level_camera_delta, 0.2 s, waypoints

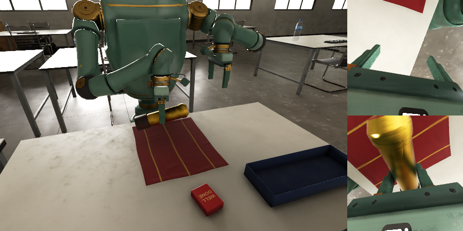R -43 348 612, 0 98 -20, 7 -20 -98, 48. L 188 269 797, 0 100 0, -31 0 95, 110. Base. Camera 461, 0 48 87, 100 0 0

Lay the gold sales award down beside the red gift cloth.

R524523533510485519493 L500500500500498500500 B500500500
